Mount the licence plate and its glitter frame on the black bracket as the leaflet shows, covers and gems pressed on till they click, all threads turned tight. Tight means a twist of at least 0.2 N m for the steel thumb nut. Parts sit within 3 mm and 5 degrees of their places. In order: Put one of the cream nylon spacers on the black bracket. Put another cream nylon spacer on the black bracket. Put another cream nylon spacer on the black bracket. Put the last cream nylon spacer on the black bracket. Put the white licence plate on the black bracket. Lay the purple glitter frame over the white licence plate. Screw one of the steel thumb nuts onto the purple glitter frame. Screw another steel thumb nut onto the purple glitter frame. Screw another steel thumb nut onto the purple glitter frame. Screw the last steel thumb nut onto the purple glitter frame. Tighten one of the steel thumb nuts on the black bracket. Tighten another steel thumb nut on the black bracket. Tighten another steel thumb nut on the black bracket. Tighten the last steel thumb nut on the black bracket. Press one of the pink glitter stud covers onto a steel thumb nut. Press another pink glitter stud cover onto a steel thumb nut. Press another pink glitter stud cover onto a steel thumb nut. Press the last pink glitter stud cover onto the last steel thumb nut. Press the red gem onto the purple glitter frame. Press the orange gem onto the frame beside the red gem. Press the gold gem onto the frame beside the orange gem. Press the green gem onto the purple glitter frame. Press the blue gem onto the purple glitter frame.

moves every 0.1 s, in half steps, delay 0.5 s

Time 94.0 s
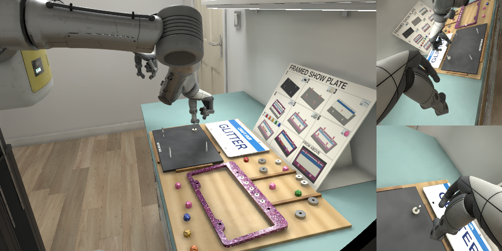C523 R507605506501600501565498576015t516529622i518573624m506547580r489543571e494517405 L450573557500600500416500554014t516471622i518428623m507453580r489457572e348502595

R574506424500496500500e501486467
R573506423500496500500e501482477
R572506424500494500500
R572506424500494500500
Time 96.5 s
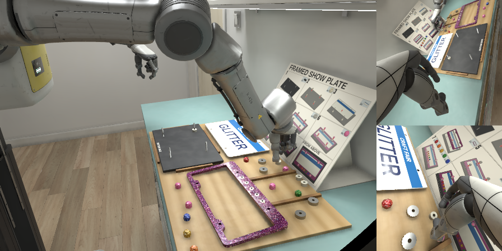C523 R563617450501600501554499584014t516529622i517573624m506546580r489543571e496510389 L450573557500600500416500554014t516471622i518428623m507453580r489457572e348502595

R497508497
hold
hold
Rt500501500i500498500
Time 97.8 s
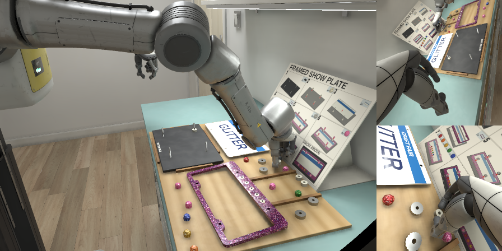C523 R563622451501600501554499584008t517534622i518569624m506546580r489543571e496515390 L450573557500600500416500554014t516471622i518428623m507453580r489457572e348502595

Rt500504498i501494497m500500497r500501498
Rt500506497i501491496r500500497
Ri501492497m500500496r500500497
Rt500506498m500500497r500500497
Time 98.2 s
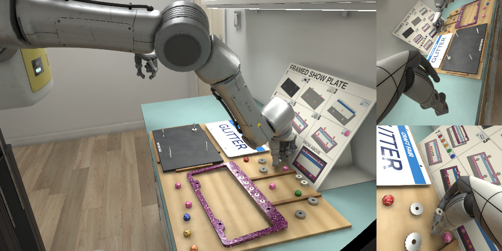C523 R563622451501600501554498584003t518538623i518568625m506546580r489543571e496515391 L450573557500600500416500554014t516471622i518428623m507453580r489457572e348502595

Rt500506498m500500497r500500497
Rt500506498i501493498m500500497r500500497
Rt500506498m500500497r500501497
R496500495t500506498m500500497r500501497
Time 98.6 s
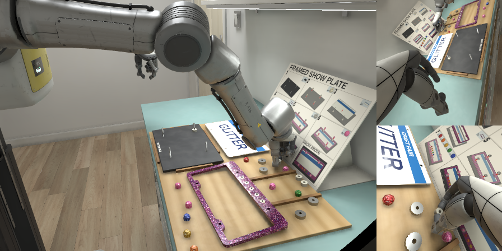C523 R563623451501600501554499584002t518539622i518567623m507547577r489543568e496515391 L450573557500600500416500554014t516471622i518428623m507453580r489457572e348502595

R496494495t500506498m500500497r500501497
R496484495
R490460501t500506498m500501498r500501498
R477444510
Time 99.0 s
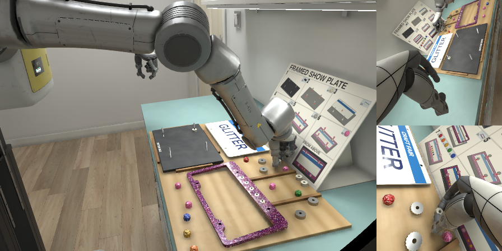C523 R563623451501600501554499584002t518539622i518567623m507547573r489544565e496515391 L450573557500600500416500554014t516471622i518428623m507453580r489457572e348502595

R450446525500502500500
R421462540t500506498m500501499r500501500
R407476549501502502500
R404486555501502502500e496520474
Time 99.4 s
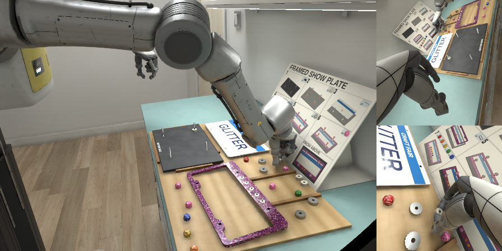C523 R563620450501600501554499584002t518539622i518567624m507547570r489545561e496514390 L451573557500600500416500554014t516471622i518428623m507453580r489457572e348502595

R406490556e496520490
R406490556500502500500
R404492555
R406492553501502502500
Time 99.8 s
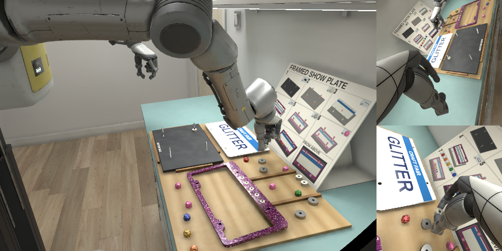C523 R551610457501600501555499584003t518539622i518567624m507548568r489546560e496507380 L450573557500600500416500554014t516471622i518428623m507453580r489457572e348502595

R407492552501502502500
R406492553501502502500e502518538
R404492555500502500500
R406492553498502501500
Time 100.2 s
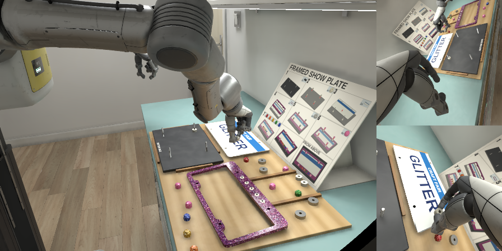C523 R530608470501600501556499583003t518539622i518567624m507549568r489546560e495512375 L450573557500600500416500554014t516471622i518428623m507453580r489457572e348502595

R406490553
R407490555500502500500
R407490555e494520566
R406492553500502500500e491518572
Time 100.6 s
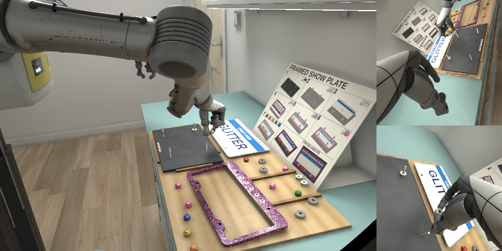C523 R510607482501600501558499581003t518539622i518567624m507549568r489546560e495517379 L450573557500600500416500554014t516471622i518428623m507453580r489457572e348502595

R406490553500502500500e487520576
R409492551500502500500e484520575
R428504539e483522560
R451514527e484522543
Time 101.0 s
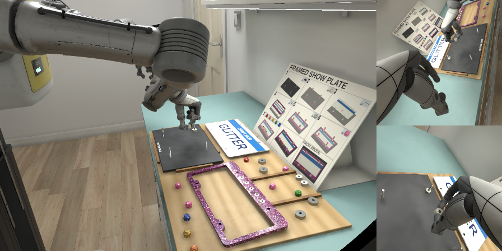C523 R490605494500600501559499580003t518539622i518567624m507549568r489546560e494522390 L450573557500600500416500554014t516471622i518428623m507453580r489457572e348501595

R478512511
R493504501
hold
R497498497
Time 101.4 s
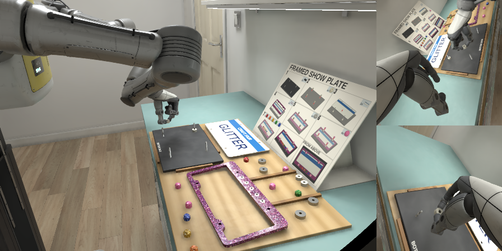C523 R470604505500600501561499580003t518539622i518567624m507549568r489546560e492526405 L450573557500600500416500554014t516471622i518428623m507453580r489457572e348501595

R499500498
R499508498
R499516498
R499516498
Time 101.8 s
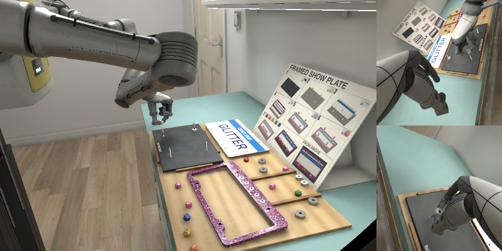C523 R466606508500600501561499579003t518539622i518567624m507549568r489546560e490530411 L450573557500600500416500554014t516471622i518428623m507453580r489457572e348501596

R499512498
R499510498
R499508498
R499506498
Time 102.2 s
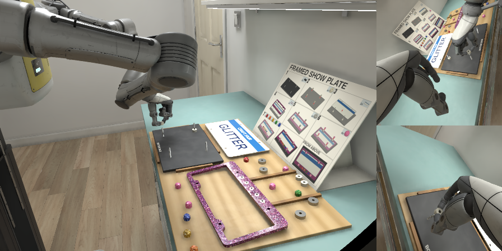C523 R466607508500600501561499580003t518539622i518567624m507549568r489546560e489530411 L450573557500600500416500554014t516471622i518428623m507453580r489457572e348501595

R499504498
hold
R497500497
hold
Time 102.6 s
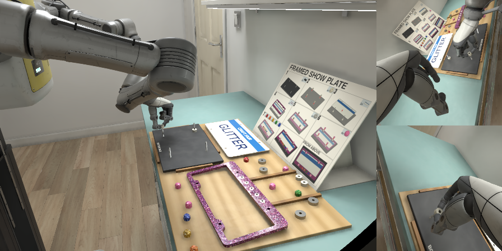C523 R466610508500600500561499580003t518539622i518567624m507549568r489546560e488533411 L450573557500600500416500554014t516471622i518428623m507453580r489457572e348501596

hold
hold
hold
R500496497
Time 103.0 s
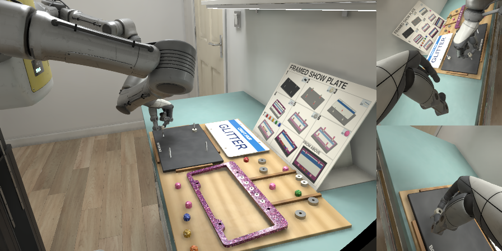C523 R466611508500600501561499580003t518539622i518567624m507549568r489546560e488534411 L450573557500600500416500554014t516471622i518428623m507453580r489457572e348501596

hold
hold
R499498498
hold
hold
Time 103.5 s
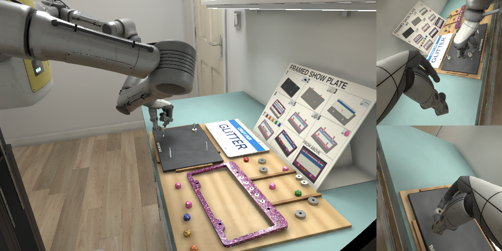C523 R466612508500600501561499580003t518539622i518567624m507549568r489546560e488534411 L450573557500600500416500554014t516471622i518428623m507453580r489457572e348501596

R499506498
R499514498
R497522497
R499526498e493516504
R499524498e494512505
R497518497
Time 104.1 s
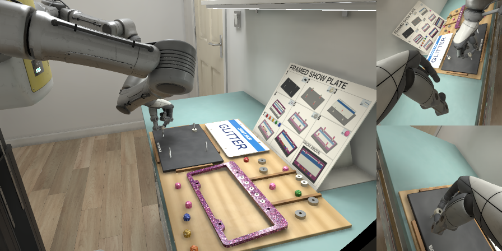C523 R467611508500600501561499580003t518539622i518567624m507549568r489546560e488534411 L450573557500600500416500554014t516471622i518428623m507453580r489457572e348501596

R497510497
R499504498t500505499i501495498
R499502498t500502499i500498499
Rt500499500i500501500
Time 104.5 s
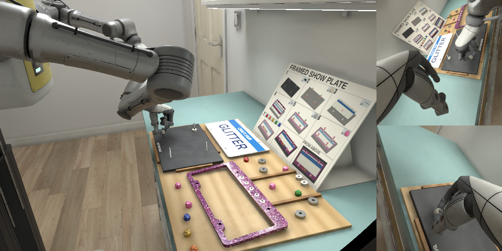C523 R467617509500600500561499580003t518539622i518567624m507549568r489546560e487537411 L450573557500600500416500554014t516471622i518428623m507453580r489457572e348501596

hold
Rt500499500i500501500
Rt500499500i500501500
Rt500497500i500503500
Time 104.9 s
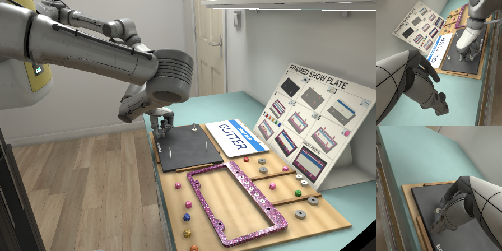C523 R467619508500600501561499580003t518538622i518567624m507549568r489546560e486539411 L450573557500600500416500554014t516471622i518428623m507453580r489457572e348502596

Rt499493500i499505500m500499503r500499503
Rm500499507r500498506
Ri499501500m500498508r500497507
Ri500499500m500500507r500499506
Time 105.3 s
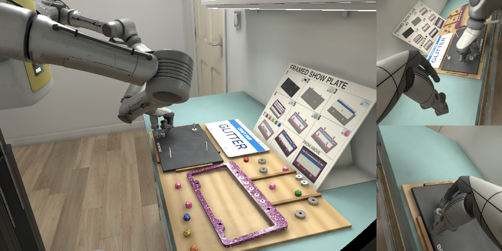C523 R466619508500600501561499580006t517537622i518569624m507549568r489546560e486539411 L450573557500600500416500554014t516471622i518428623m507453580r489457572e348502596

Rt500499500m500500505r500499505
Rr500500503
R499496498m500500503
R500490497500502500500
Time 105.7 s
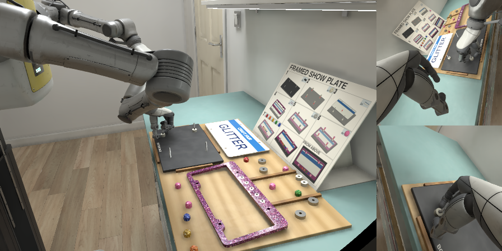C523 R466619508500600501561499580014t516531622i517573624m507547573r489545565e486539411 L450573557500600500416500554014t516471622i518428623m507453580r489457572e348502596

R500464494500504500500m500500501
R505440490500508500500e516462497
R526436475500518500500e519456486
R547446459500530500500
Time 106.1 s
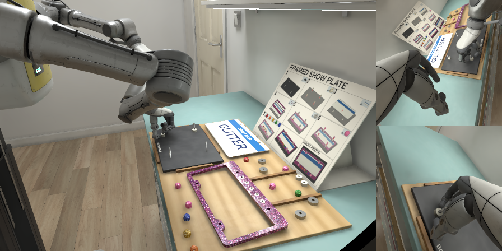C523 R467619508500600501561499580014t516529622i517572624m507547579r489543571e486539411 L450573557500600500416500554014t516471622i518428623m507453580r489457572e348502596

R562468446500536500500
R568488438500538500500
R571500435499538498500e507498454
R572504437499536498500e506496458
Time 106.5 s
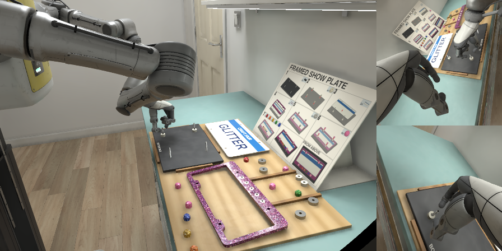C523 R468611507500600501564499576014t516529622i517572624m507547581r489543571e488535410 L450573557500600500416500554014t516471622i518428623m507453580r489457572e348502596

R572504437499536498500e503502458
R571504435499538498500e503500458
R572504434499538498500
R572504437500536500500
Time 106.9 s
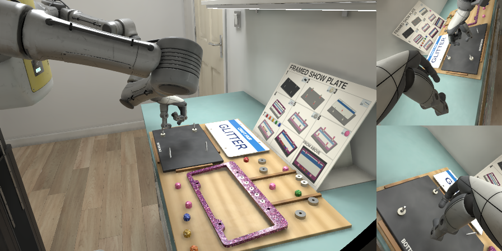C523 R482605496500600501582499557014t516529622i517572624m507547581r489543571e491532401 L450573557500600500416500554014t516471622i518428623m507453580r489457572e348502596

R569504437500536500500
R569504437499536498500e499498472
R571504435499536498500e500494476
R571502438499536498500e499498477
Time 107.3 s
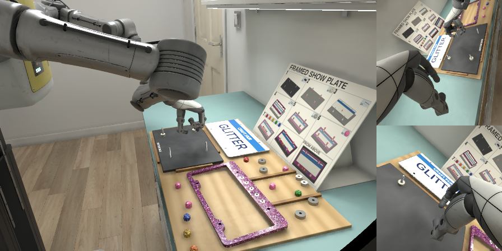C523 R498606482501600501595499532014t516529622i517572624m507547581r489543571e492531390 L450573557500600500416500554014t516471622i518428623m507453580r489457572e348502595

R572502437500538500500e498500480
R571504435500538500500e498500483
R571504435499536498500e498502489
R571502438499536498500e498502491
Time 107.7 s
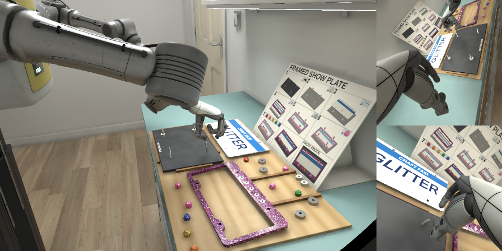C523 R514607469500600501600499505014t516529622i517572624m507547581r489543571e492532382 L450573557500600500416500554014t516471622i518428623m507453580r489457572e348501595

R571502438499536498500e499500496
R569502437499536498500e499502498
R569502437499536498500e500504506
R572502437499536498500e501504513
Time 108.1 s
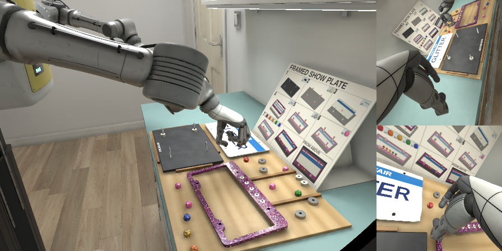C523 R529608455500600500597500477014t516529622i517572624m507547581r489543571e491531376 L450573557500600500416500554014t516471622i518428623m507453580r489457572e348502595

R572504437500536497500e502506520
R571502438500538497500e500504524
R568504438499536498500
R566508439499534498500
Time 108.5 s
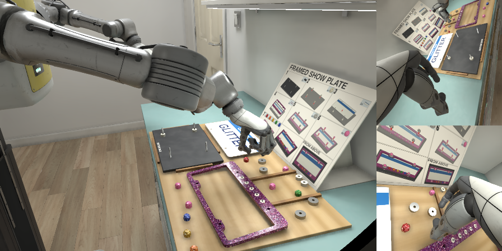C523 R545609442500600500587500451014t516529622i517572624m507547581r489543571e491531375 L450573557500600500416500554014t516471622i518428623m507453580r489457572e348501595

R553522454500522497500
R533534468
R515526484499500498500
R503510495
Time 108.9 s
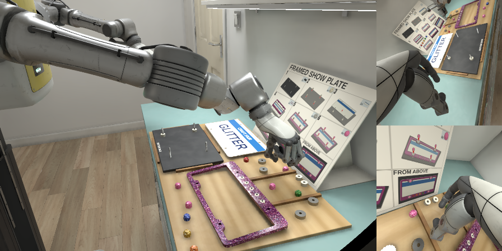C523 R561611428500600500571500429014t516529622i517572624m507547581r489543571e491532377 L450573557500600500416500554014t516471622i518428623m507453580r489457572e348501595

hold
hold
hold
hold
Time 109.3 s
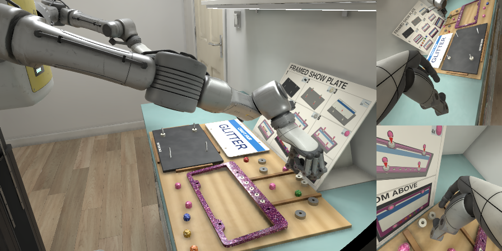C523 R572616419500600500560500420014t516529622i517572624m507547581r489543571e491535385 L450573557500600500416500554014t516471622i518428623m507453580r489457572e348501595

R499508498
R497520500
R497524500
R497520500
R499514498
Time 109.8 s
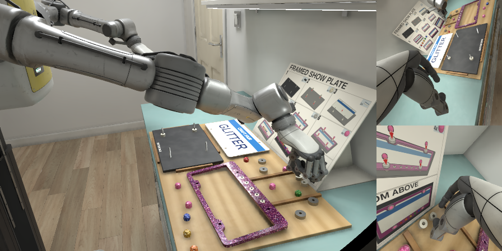C523 R572617420500600499561499421014t516529622i517572624m507547581r489543571e490536386 L450573557500600500416500554014t516471622i518428623m507453580r489457572e348501595

R497508497
hold
R496502498
Rt500502500i500498500
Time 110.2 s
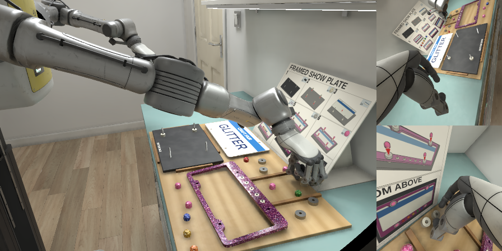C523 R572621420500600499561499421014t516529622i517572624m507547581r489543571e489539388 L450573557500600500416500554014t516471622i518428623m507453580r489457572e348501595

Rt501505500i501495500
hold
Rt501505500
Rt501505500i500495500
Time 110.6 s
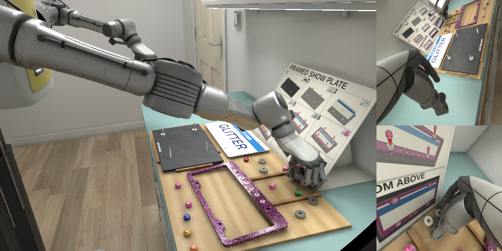C523 R572622420501600499561499421014t516529622i518572624m507547581r489543571e489540389 L450573557500600500416500554014t516471622i518428623m507453580r489457572e348501595

R497502500t501505500i500495500
Rt501505500i500495500
Rt500501500i500499500
Rt500503499i501496498m500500498r500500499
Rt500506498i501492497m500500496r500500497
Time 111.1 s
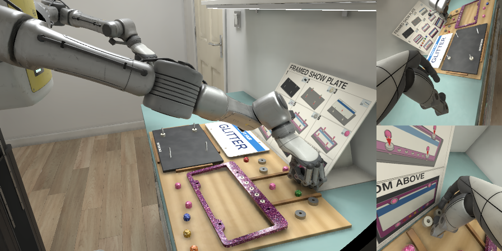C523 R572622420501600499561499421008t517534622i518570624m507547581r489543571e489540389 L450573557500600500416500554014t516471622i518428623m507453580r489457572e348501595

Rt500506498
Rt500506498m500500496r500500497
Rt500506498m500500497r500500497
Rt500506498m500500497r500500497
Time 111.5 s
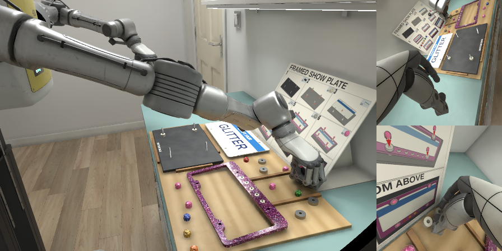C523 R572622420501600499561499421003t518538623i518568624m507547581r489543571e489540389 L450573557500600500416500554014t516471622i518428623m507453580r489457572e348501595

Rt500506498m500500497r500500497
hold
R494494500t500506498m500500497r500501497
R494484500
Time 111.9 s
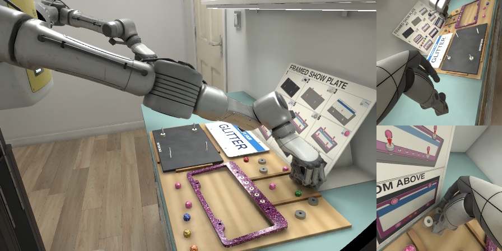C523 R572623420501600499561499421002t518539622i518567623m507547576r489543568e489540389 L450573557500600500416500554014t516471622i518428623m507453580r489457572e348501595

R491462502500494500500t500506498i501493497m500501497r500501498e510472478
R484446509502488499500
R464446523500478500500t500506498m500501498r500501499
R445458540501468502500
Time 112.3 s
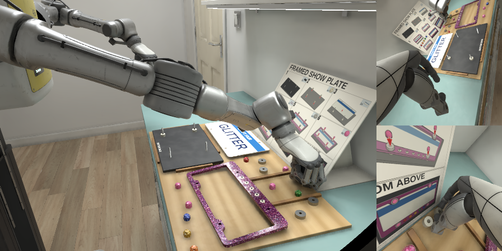C523 R572622420501600499561499421002t518539622i518568623m507547572r489544564e489540389 L450573557500600500416500554014t516471622i518428623m507453580r489457572e348501595

R433472551501464502500
R428484555501464502500t500506498m500501500r500501499e502486475
R427490553500466503500e501488483
R427490553500466503500e501492489
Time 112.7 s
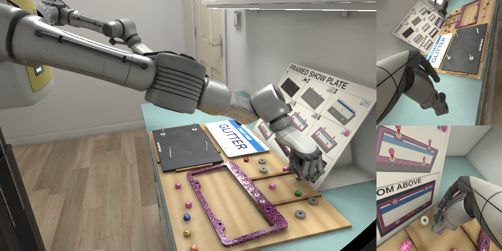C523 R571616421501600499564499423002t518539622i518567624m507548569r489545562e491535383 L450573557500600500416500554014t516471622i518428623m507453580r489457572e348501595

R428490555501464502500e500496494
R428490555501464502500e500496497
R427490553501464502500e501498502
R427490553501464502500e502498506
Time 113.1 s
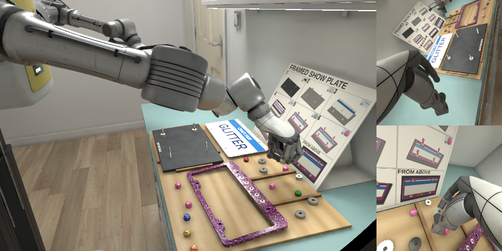C523 R557609432502600500581498442003t518539622i518567623m507548568r489546561e491531374 L450573557500600500416500554014t516471622i518428623m507453580r489457572e348501595

R428490555500464500500e502498509
R430490556500464500500e503498516
R428490555500464503500e503498519
R427490553500466503500e503498519
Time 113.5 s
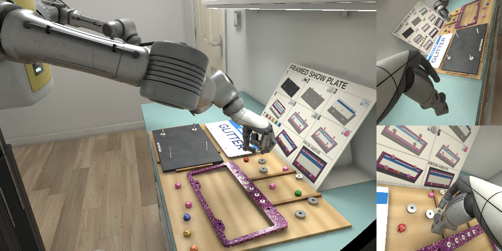C523 R542607444501600500593499465003t518539622i518567623m507549568r489546560e491529371 L450573557500600500416500554014t516471622i518428623m507453580r489457572e348501595

R427490553501466502500e504498523
R431492552501466502500e504500526
R446502542501476502500e501506526
R461514529501488502500t500506498
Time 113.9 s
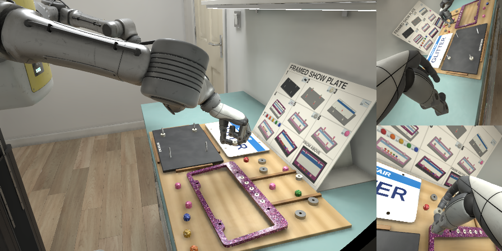C523 R527606456502600500600498491003t518539622i518567623m507549568r489546560e492529373 L450573557500600500416500554014t516471622i518428623m507453580r489457572e348501595

R479512513t500506498
R491504502t500506498
Rt500506498
Rt500506498
